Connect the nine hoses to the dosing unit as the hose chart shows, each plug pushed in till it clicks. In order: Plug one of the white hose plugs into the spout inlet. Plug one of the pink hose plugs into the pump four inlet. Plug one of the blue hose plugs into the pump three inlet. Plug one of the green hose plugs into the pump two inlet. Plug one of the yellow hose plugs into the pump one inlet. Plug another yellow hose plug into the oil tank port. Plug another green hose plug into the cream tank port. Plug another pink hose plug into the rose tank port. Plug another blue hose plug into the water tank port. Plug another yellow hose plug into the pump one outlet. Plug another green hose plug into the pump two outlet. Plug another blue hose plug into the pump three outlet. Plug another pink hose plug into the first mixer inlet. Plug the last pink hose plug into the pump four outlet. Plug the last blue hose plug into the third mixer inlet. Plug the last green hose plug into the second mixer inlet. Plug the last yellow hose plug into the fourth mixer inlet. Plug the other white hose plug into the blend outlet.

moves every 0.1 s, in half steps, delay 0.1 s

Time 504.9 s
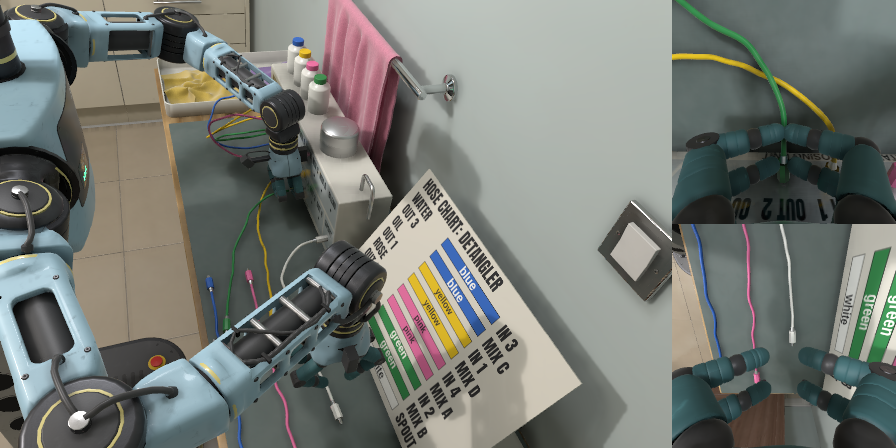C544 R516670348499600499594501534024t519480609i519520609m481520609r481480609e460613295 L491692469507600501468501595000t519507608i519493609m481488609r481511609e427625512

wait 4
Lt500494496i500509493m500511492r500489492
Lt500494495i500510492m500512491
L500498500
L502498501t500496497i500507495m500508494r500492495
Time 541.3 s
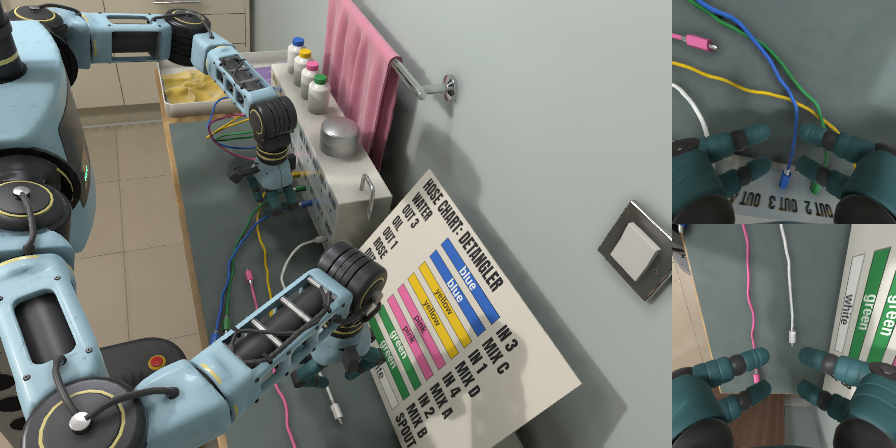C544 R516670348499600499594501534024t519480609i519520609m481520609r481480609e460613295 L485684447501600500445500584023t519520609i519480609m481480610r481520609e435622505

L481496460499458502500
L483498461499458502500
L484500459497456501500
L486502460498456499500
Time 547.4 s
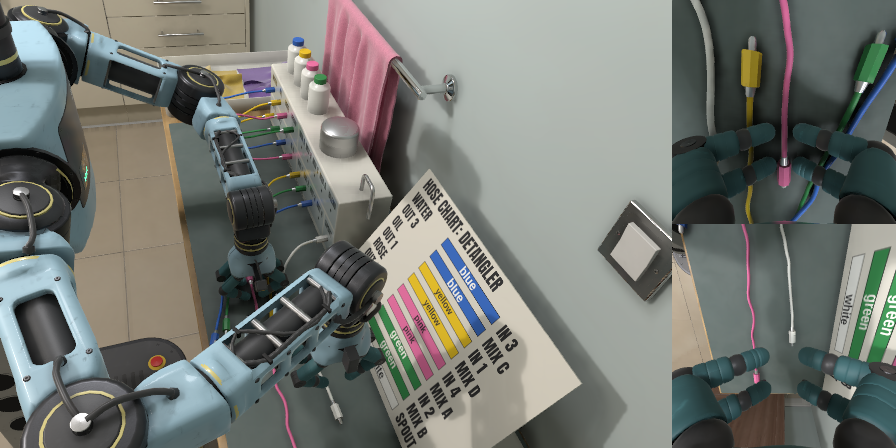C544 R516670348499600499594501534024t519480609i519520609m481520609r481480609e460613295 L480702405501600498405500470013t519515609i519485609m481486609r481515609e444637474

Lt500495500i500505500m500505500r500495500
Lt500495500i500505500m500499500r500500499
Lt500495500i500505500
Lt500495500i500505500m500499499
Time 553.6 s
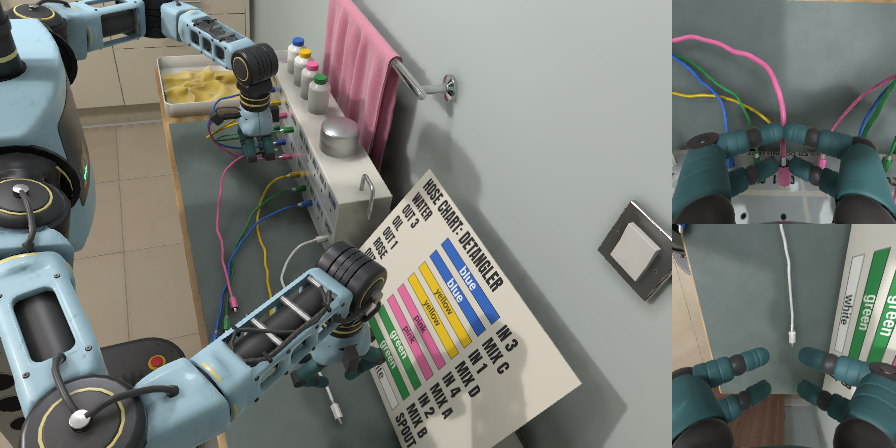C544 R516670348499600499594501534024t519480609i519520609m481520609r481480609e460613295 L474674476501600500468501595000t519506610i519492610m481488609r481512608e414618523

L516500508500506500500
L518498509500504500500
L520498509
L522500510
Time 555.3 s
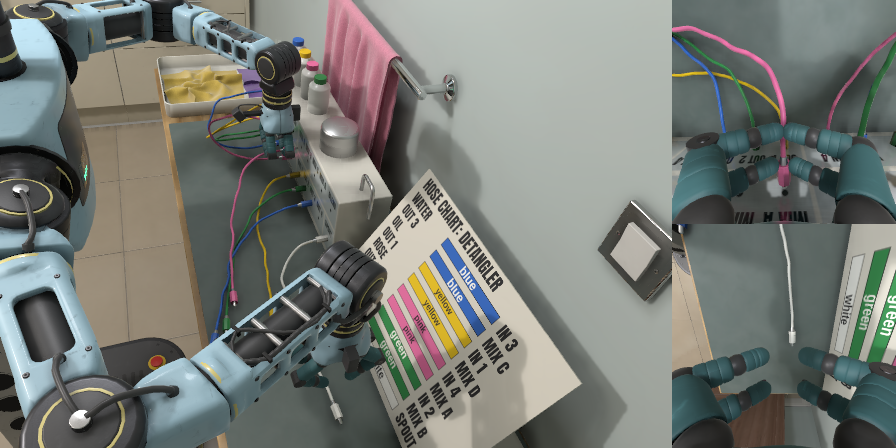C544 R516670348499600499594501534024t519480609i519520609m481520609r481480609e460613295 L485674480501600500472500596000t519506610i519492610m481488609r481512608e419619520

L507498503
L505498503
L505498504
L503498504
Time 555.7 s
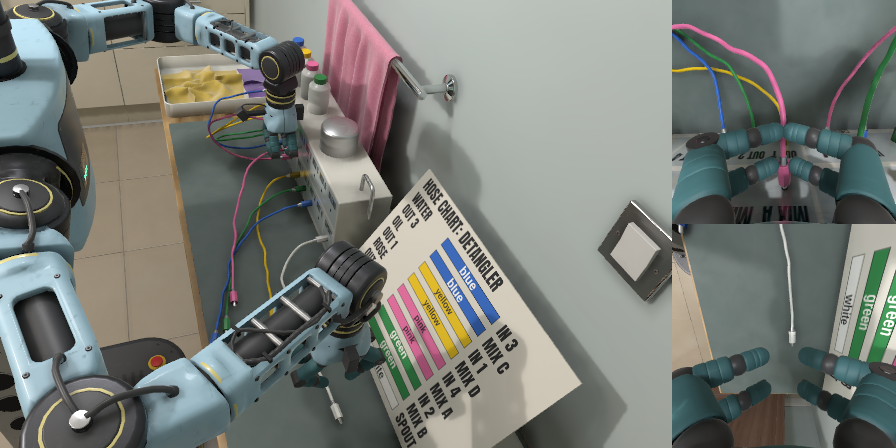C544 R516670348499600499594501534024t519480609i519520609m481520609r481480609e460613295 L486674480501600500472500596000t519506610i519492610m481488609r481512608e420619519

L503498504
hold
hold
L501500503
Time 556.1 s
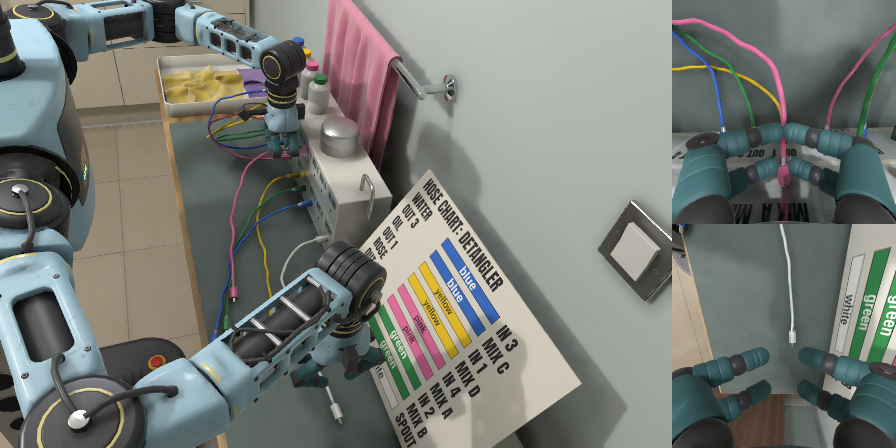C544 R516670348499600499594501534024t519480609i519520609m481520609r481480609e460613295 L487673481501600500472500596000t519506610i519492610m481488609r481512608e421618519

hold
L504500502
hold
L504498502
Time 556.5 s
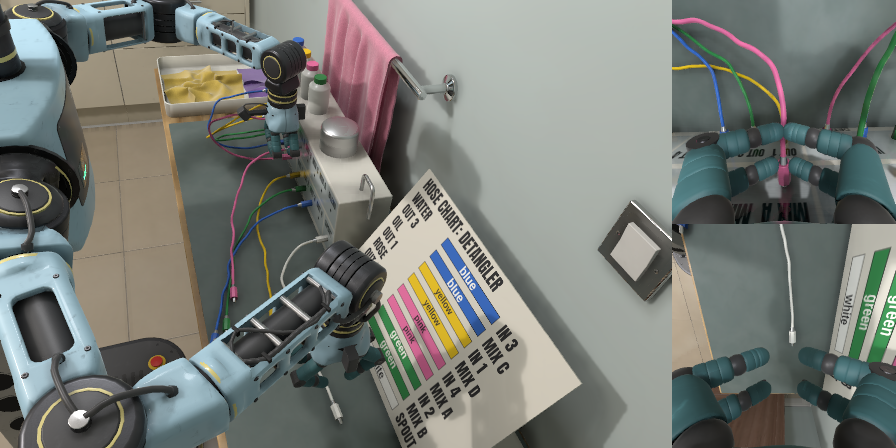C544 R516670348499600499594501534024t519480609i519520609m481520609r481480609e460613295 L487674481501600500472500596000t519506610i519492610m481488609r481512608e421619519

L497500501
hold
hold
hold
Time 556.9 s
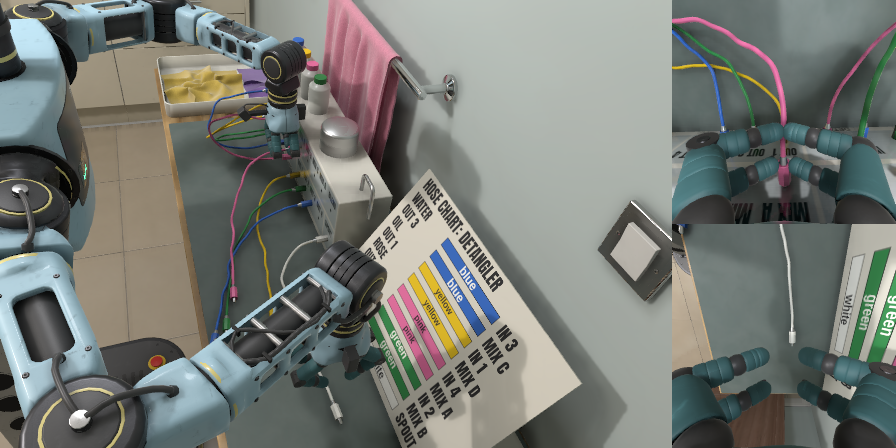C544 R516670348499600499594501534024t519480609i519520609m481520609r481480609e460613295 L487674481501600500472500596000t519506610i519492610m481488609r481512608e421619519

L497498501
hold
Lt500492494i500512491m500510493r500491494
L499498502t500490492i500514488m500513490r500488491
L501498503
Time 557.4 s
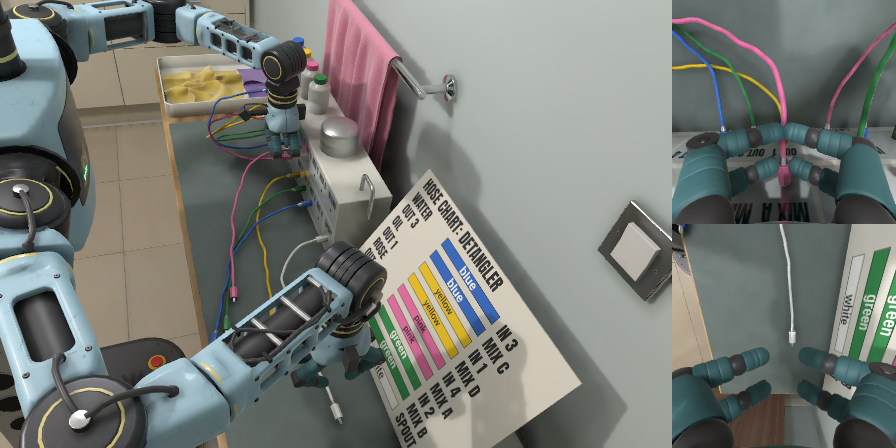C544 R516670348499600499594501534024t519480609i519520609m481520609r481480609e460613295 L487674481501600500472500596000t519506610i519493610m481488609r481512608e421619519

L503500504i500514488r500488491
L505500504
hold
L507500503
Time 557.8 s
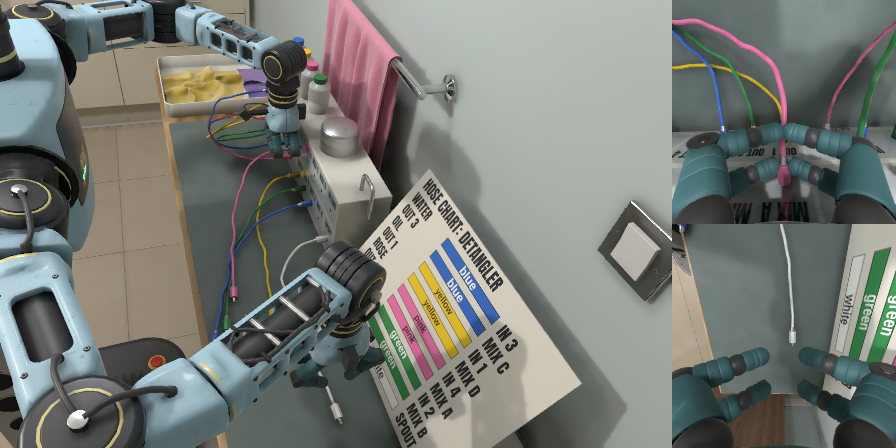C544 R516670348499600499594501534024t519480609i519520609m481520609r481480609e460613295 L487674481501600500472500596000t519506610i519493610m481488608r481511608e421619519

L507500503
L509498504
L508498506
L510498507
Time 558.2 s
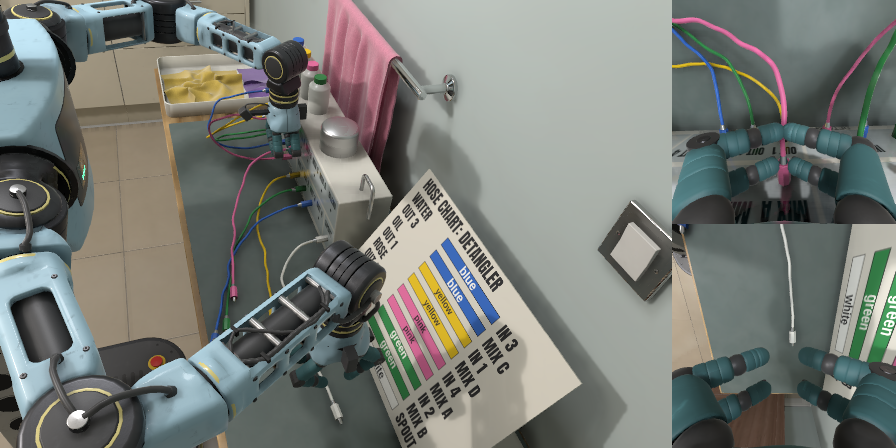C544 R516670348499600499594501534024t519480609i519520609m481520609r481480609e460613295 L488673481501600500472500596000t519506610i519493610m481488608r481511608e421619518

L511500505
L509500504
L509498504
hold
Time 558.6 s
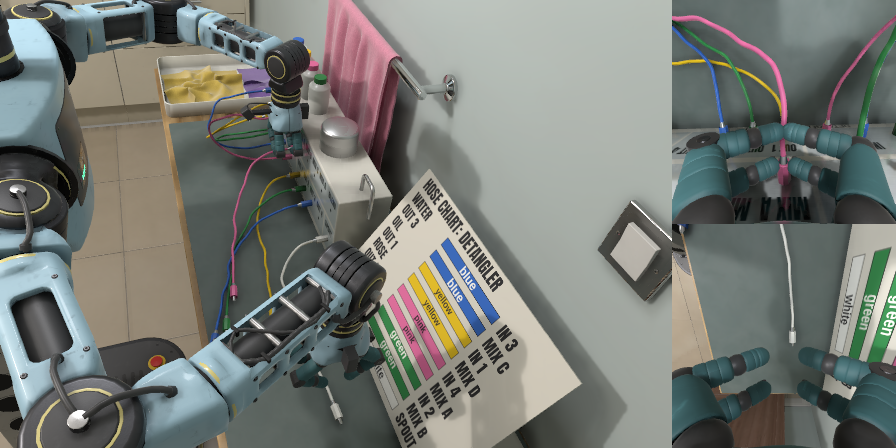C544 R516670348499600499594501534024t519480609i519520609m481520609r481480609e460613295 L489673481501600500472500596000t519506610i519493610m481488608r481511608e422619518

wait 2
L503500504
L497500501
L493502501
L491502500
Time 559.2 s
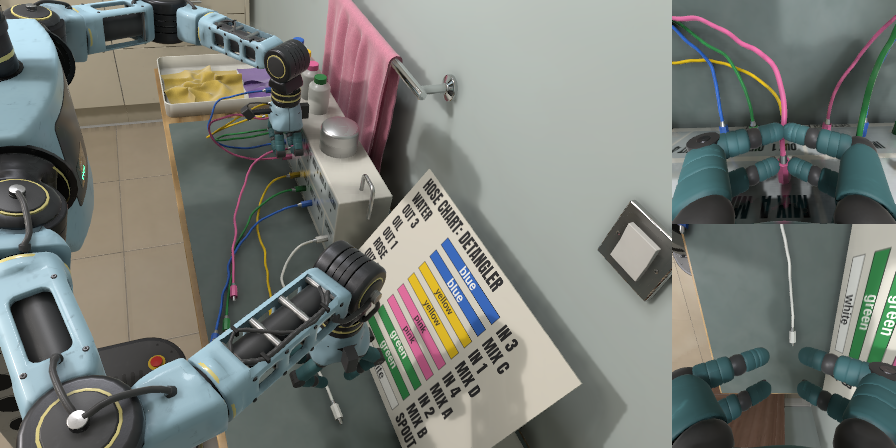C544 R516670348499600499594501534024t519480609i519520609m481520609r481480609e460613295 L489673481501600500472500596000t519506610i519493610m481489608r481511608e422619518

L491502500
hold
hold
L494500499
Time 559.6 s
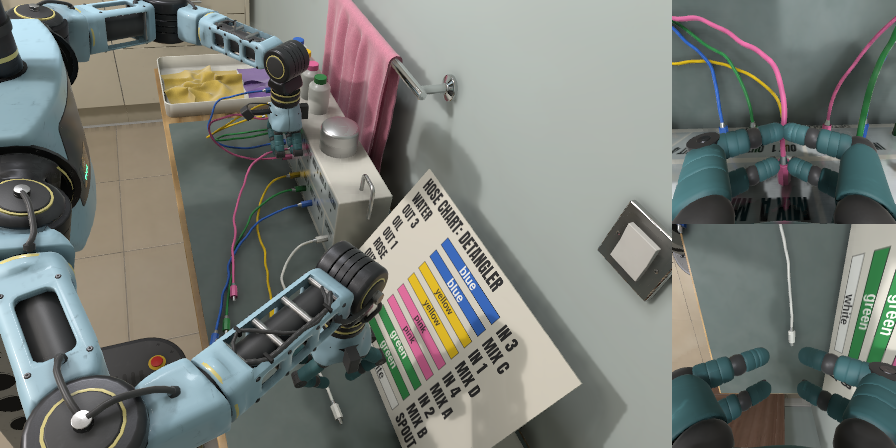C544 R516670348499600499594501534024t519480609i519520609m481520609r481480609e460613295 L489673481501600500472500596000t519506610i519493610m481489608r481511608e421619518

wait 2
Lt500492493i500512490m500511493r500490493
L496500500t500501497i500503495m500504497r500497497
Lt500509498i500492498m500495500r500505500
Lt500513499i500488499m500492501r500508501
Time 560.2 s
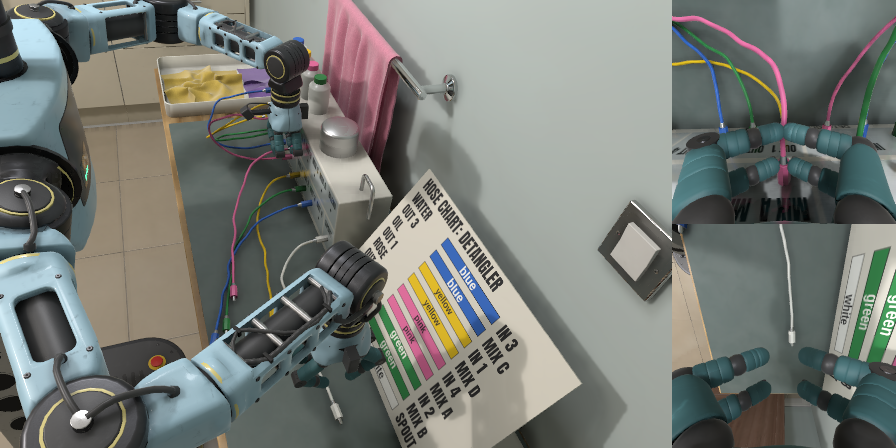C544 R516670348499600499594501534024t519480609i519520609m481520609r481480609e460613295 L489673481501600500472500596000t519506610i519493610m481488608r481511608e421619518

Lt500513500i500487500m500492501r500509501
Lt500507501i500492501m500494501r500506501
Li500497501m500498501r500502501
hold
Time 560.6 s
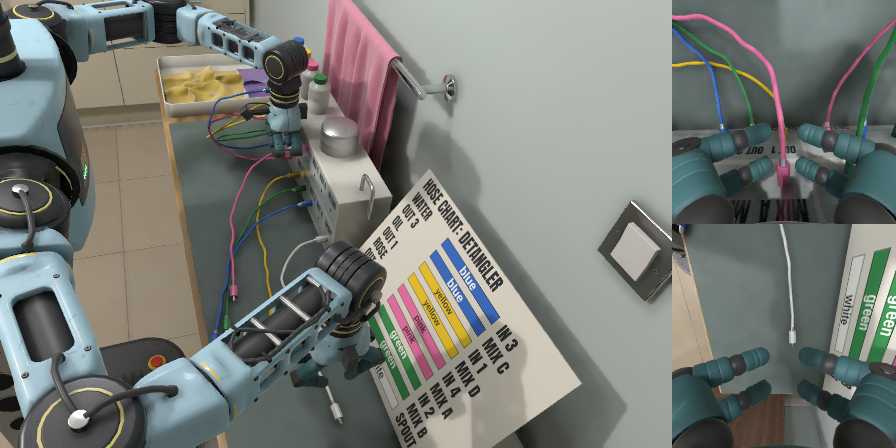C544 R516670348499600499594501534024t519480609i519520609m481520609r481480609e460613295 L488674481501600500472500596023t519520609i519481609m481481609r481520609e421619518

hold
Re502512501 L494488499
L492476498
L488468497
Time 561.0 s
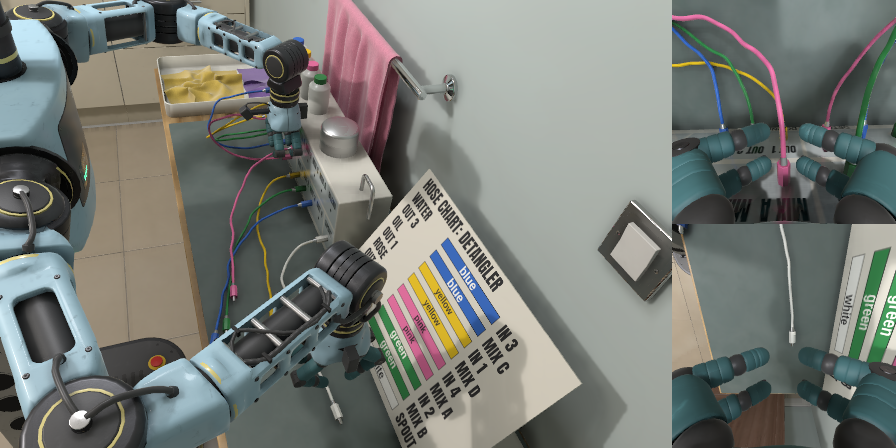C544 R516670348499600499594501534024t519480609i519520609m481520609r481480609e460613295 L488673481501600500472500596024t519520609i519480609m481480610r481520610e421619518

L488468497
L487472496
L485476495
L484482492
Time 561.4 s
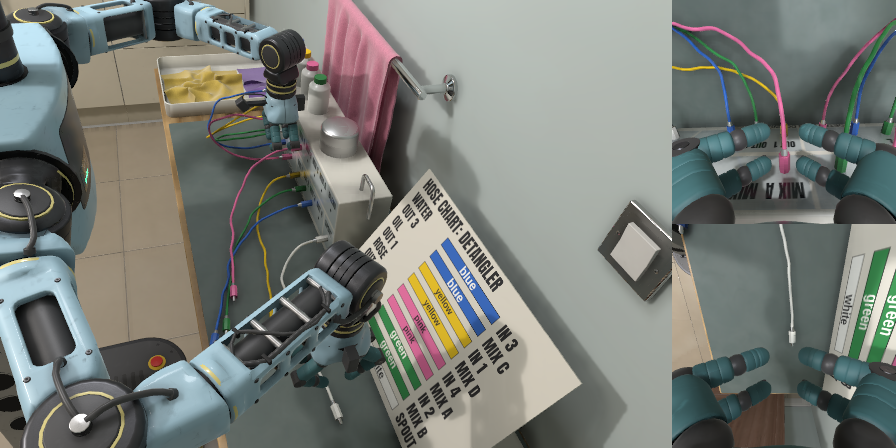C544 R516670348499600499594501534024t519480609i519520609m481520609r481480609e460614295 L486668480501600500472500596024t519520609i519480609m481480610r481520610e421618519

L485486490500502500500
L485490484500506500500
L485490480500512500500
L483490470500518500500
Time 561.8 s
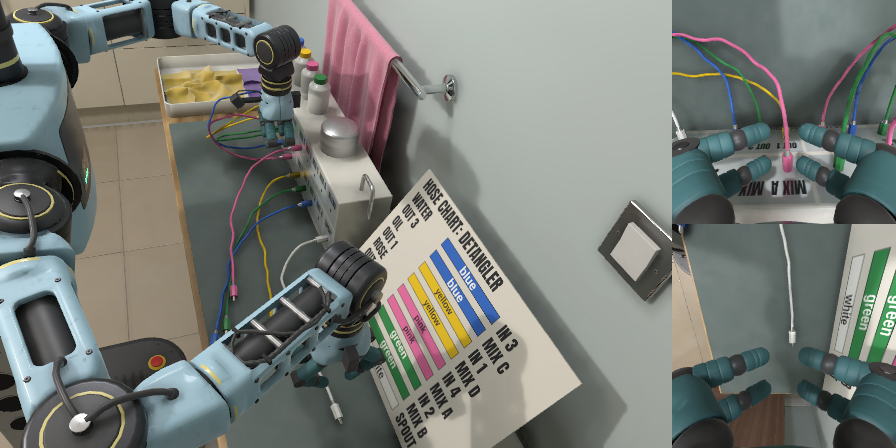C544 R516670348499600499594501534024t519480609i519520609m481520609r481480609e460614295 L484665478501600500474500597024t519520609i519480609m481480610r481520610e420617520

L484490464500522500500
L484492455500528500500
L485494448499534502500
L485494439499538502500
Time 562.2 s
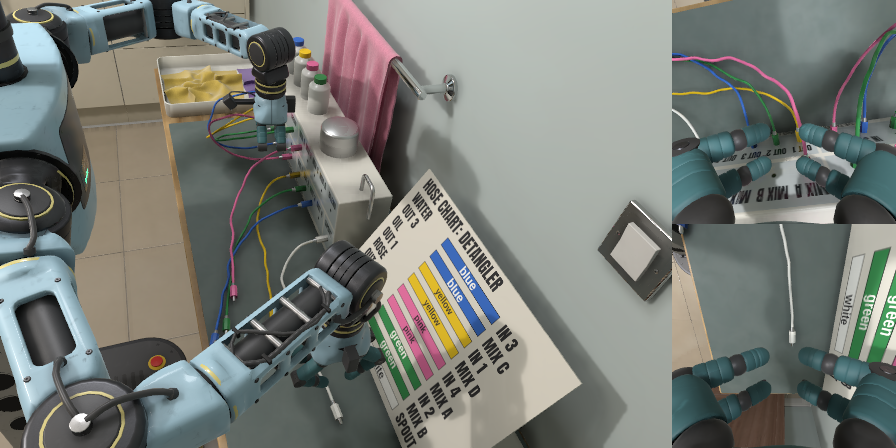C544 R516670348499600499594501534024t519480609i519520609m481520609r481480609e460614295 L482664472501600500488500599024t519520609i519480609m481480610r481520610e421617519

L483494434500542500500
L483494434500544500500
L482496436500544500500
L483498439500544500500
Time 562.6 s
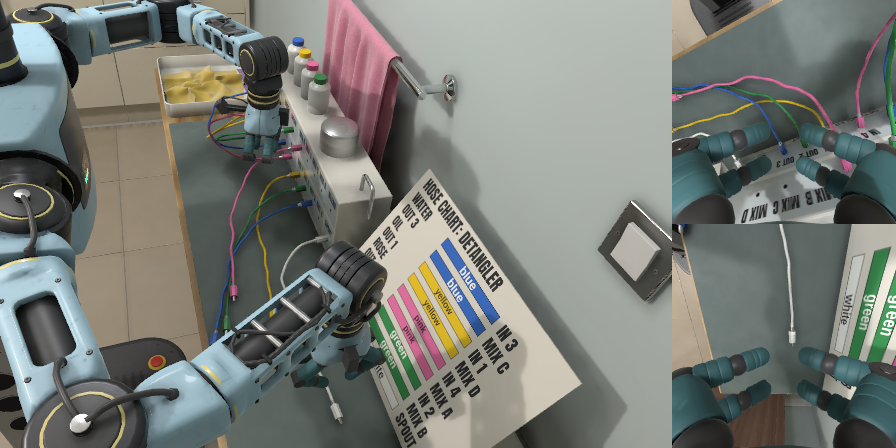C544 R516670348499600499594501534024t519480609i519520609m481520609r481480609e460614295 L479663461501600500512500599024t519520609i519480609m481480610r481520610e426617515

L482500440499544502500e527496475
L479504441499544502500
L479510441499546502500
L478516439499546502500
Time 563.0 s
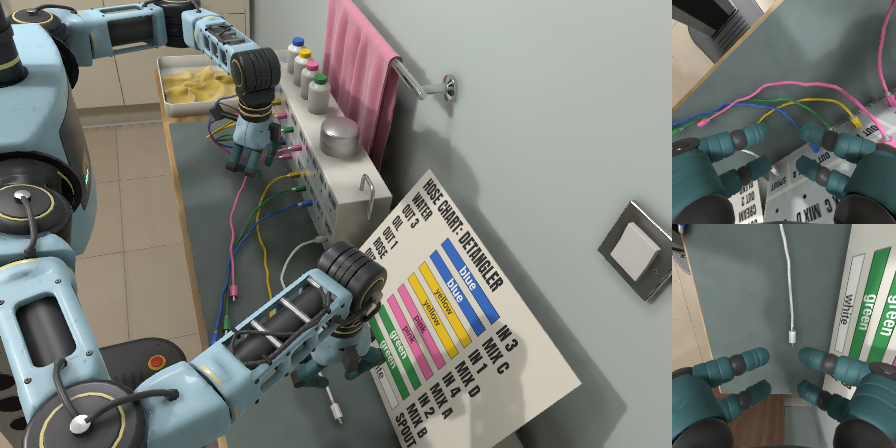C544 R516670348499600499594501534024t519480609i519520609m481520609r481480609e460615295 L477663450500600500538500592024t519520609i519480609m481480610r481520610e431616511

L478520439501548503500
L479522441501546503500
L481522442503546504500
L484524446503544504500
